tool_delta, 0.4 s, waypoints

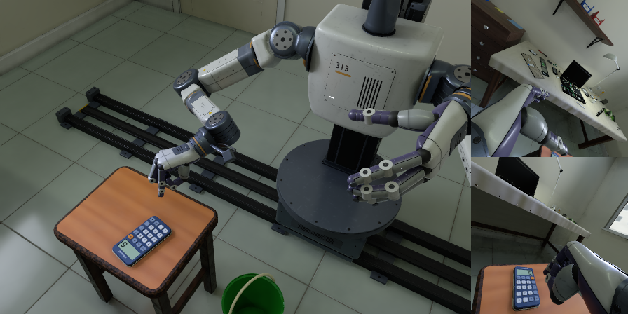R -187 770 626, -38 84 -38, -83 -50 -27, 0, tips 21 44 81, 17 47 124, 6 44 74, -10 40 66, -22 38 59. L 162 367 376, -94 29 20, 18 -12 98, 96, tips 15 12 123, 21 -106 124, 4 -106 125, -13 -107 122, -28 -104 102. Camera 1362, 0 72 70, 100 0 0

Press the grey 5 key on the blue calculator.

R500500500500500500587t494445543i503556501m497559552r497552558l495542550 L500500500
